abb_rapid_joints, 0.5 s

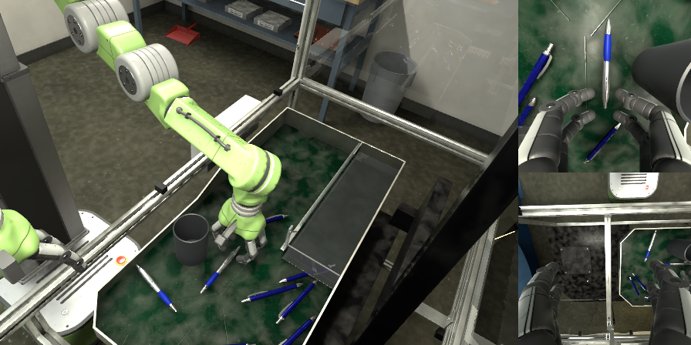R joints 9 25 90 4 105 164 6, 573 -276 1108, 0 0 -100, 0 100 0, 126, tips 18 -74 147, 18 74 147, -18 74 147, -18 -74 147. L joints -10 56 10 22 38 -113 48, 669 88 876, -7 0 -100, -100 -1 7, 28, tips 18 22 147, 18 -22 147, -18 -22 146, -18 21 146. Torso joints 714. Camera 906 -329 1593, -32 63 -71, 83 54 11
T_ROB_R: MoveAbsJ [9.0,24.8,89.5,4.0,105.4,164.3,6.4], vmax, fine, tool0;
T_ROB_R: g_MoveTo 126.1;
T_ROB_R: Set_thumb [18.4,-73.8,146.7];
T_ROB_R: Set_index [18.4,73.6,146.7];
T_ROB_R: Set_middle [-18.4,73.6,146.7];
T_ROB_R: Set_ring [-18.4,-73.6,146.7];
T_ROB_L: MoveAbsJ [-10.2,56.3,10.3,21.8,37.8,-112.6,47.5], vmax, fine, tool0;
T_ROB_L: g_MoveTo 28.4;
T_ROB_L: Set_thumb [18.4,22.2,146.7];
T_ROB_L: Set_index [18.4,-22.2,146.6];
T_ROB_L: Set_middle [-18.4,-21.6,146.3];
T_ROB_L: Set_ring [-18.4,21.5,146.4];
Set_torso [713.8];

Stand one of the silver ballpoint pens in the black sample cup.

T_ROB_L: MoveAbsJ [-10.2,58.6,6.1,21.1,35.8,-108.8,45.5], vmax, fine, tool0;
T_ROB_L: g_MoveTo 28.2;
T_ROB_L: Set_thumb [18.4,22.3,145.9];
T_ROB_L: Set_index [18.4,-22.3,146.3];
T_ROB_L: Set_middle [-18.4,-22.0,146.4];
T_ROB_L: Set_ring [-18.4,22.4,146.3];
